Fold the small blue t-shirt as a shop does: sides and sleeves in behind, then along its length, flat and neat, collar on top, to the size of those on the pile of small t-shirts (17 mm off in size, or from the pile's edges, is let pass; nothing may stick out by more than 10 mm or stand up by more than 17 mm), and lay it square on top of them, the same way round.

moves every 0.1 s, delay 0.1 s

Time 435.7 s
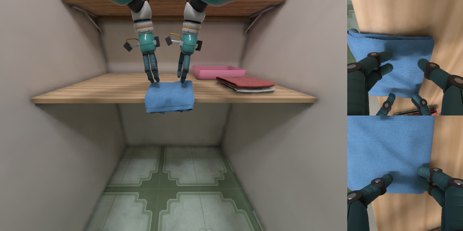C528 R509521379486598515500485599039t500471645i512527646m488528646e552463304 L481521378514598515500485599040t500529645i512472647m488472646e430456308 E502528

R501507500497500499500 L501508500497500500500
R500507499 L501508500
R499508499499500500500 L500509499499500500500
R500508500499501500500 L500509499499500501500
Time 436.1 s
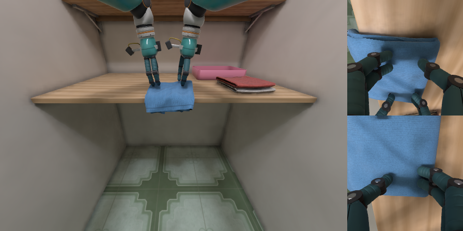C528 R509524378486598512500488599039t500471645i512527646m488528646e549465304 L481524378514598512500488599040t500529645i512472647m488472646e433458308 E502528

R500508499 L500509500
R500507499499500500500 L500507500499500500500
R500506499 L500506500
L500503500
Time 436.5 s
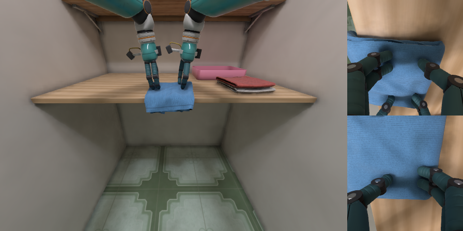C528 R509528378486598511500489599039t500471645i512527646m488528646e547466303 L481528378513599510500490599040t500529645i512472647m488472646e434460309 E502528

hold
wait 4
Rt500504500i500495500m500496500 Lt500496500i500505500m500504500
hold
Rt500504500m500496500 Lt500496500i500505500m500504500
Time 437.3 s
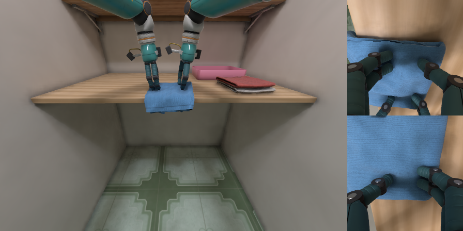C528 R509528378486598511500489599036t500473645i512525647m488526646e547467303 L481528378513599510500490599037t500528645i512474647m488474646e434461309 E502528

Rt500504500i500495500m500496500 Lt500496500i500506500m500504500
Rt500504500i500495500m500496500 Lt500496500m500504500
Rt500504500i500495500m500496500 Lt500496500i500506499m500504500
Rt500504500i500495500m500496500 Lt500496500i500506499m500504500
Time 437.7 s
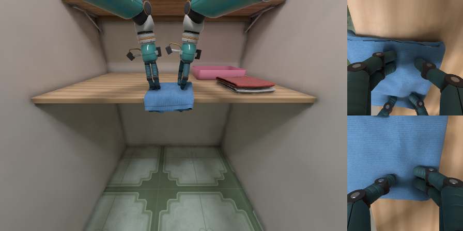C528 R509528378486598511500489599026t500477645i512520646m488522646e547467303 L481528378513599510500490599027t500523645i512479647m488478646e434461309 E502528

Rt500504500i500495500m500496500 Lt500496500m500504500
Rt500504500i500495500m500496500 Lt500496500i500505500m500504500
Rt500504500i500495500m500496500 Lt500496500i500504500m500504500
Rt500504500i500495500m500496500 Lt500496500i500504500m500504500
